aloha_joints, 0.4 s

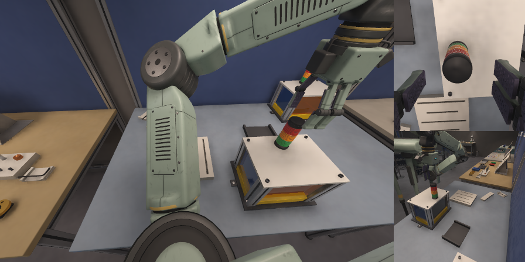R joints 3 121 61 94 53 112 -7, 423 -355 300, -1 0 -100, -97 26 1, 78. Torso joints 617. Base. Camera 234 -22 499, 69 -19 -70, -27 -96 0
[0.047, 2.120, 1.058, 1.636, 0.926, 1.963, -0.130, 0.65, 0.617, 0.000, 0.000, 0.000]

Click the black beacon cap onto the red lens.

[-0.082, 2.138, 0.908, 1.777, 0.806, 1.977, -0.227, 0.67, 0.617, 0.000, 0.000, 0.000]
